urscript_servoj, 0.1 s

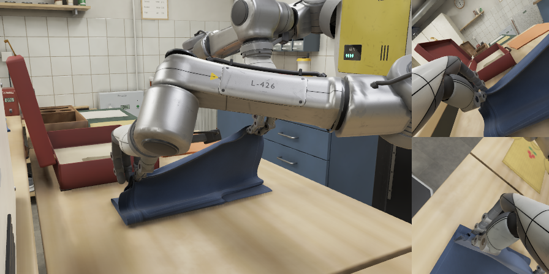R joints 69 23 -63 118 73 -91 10, 468 67 144, 3 -40 -92, -3 92 -40, 0, tips 16 37 134, 25 50 134, 7 51 135, -11 51 132. L joints 53 33 -36 67 108 -62 -61, 740 82 77, 4 -43 -90, -15 89 -43, 0, tips 19 -53 131, 26 -65 137, 6 -60 135, -11 -54 131. Torso joints 712. Base. Camera 867 747 311, -36 -90 -23, -93 37 -1
servoj([1.2002, 0.4073, -1.0916, 2.0624, 1.2826, -1.5942, 0.1680]) # right
rq_move(255) # right
set_thumb([0.016, 0.037, 0.134]) # right
set_index([0.025, 0.050, 0.134]) # right
set_middle([0.007, 0.051, 0.135]) # right
set_ring([-0.011, 0.051, 0.132]) # right
servoj([0.9277, 0.5726, -0.6345, 1.1736, 1.8793, -1.0822, -1.0639]) # left
rq_move(255) # left
set_thumb([0.019, -0.053, 0.131]) # left
set_index([0.026, -0.065, 0.137]) # left
set_middle([0.006, -0.060, 0.135]) # left
set_ring([-0.011, -0.054, 0.131]) # left
set_torso([0.712])
set_base([0.000, 0.000, 0.0000])

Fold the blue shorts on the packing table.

servoj([1.2204, 0.3813, -1.0822, 2.0450, 1.2900, -1.5953, 0.1805]) # right
set_thumb([0.021, 0.076, 0.115]) # right
set_index([0.018, 0.031, 0.124]) # right
set_middle([0.005, 0.040, 0.129]) # right
set_ring([-0.011, 0.052, 0.132]) # right
servoj([0.9279, 0.5792, -0.6355, 1.1838, 1.8767, -1.0833, -1.0573]) # left
set_thumb([0.022, -0.079, 0.116]) # left
set_index([0.021, -0.038, 0.125]) # left
set_middle([0.006, -0.048, 0.129]) # left
set_ring([-0.011, -0.053, 0.131]) # left
set_base([0.000, 0.000, -0.0006])
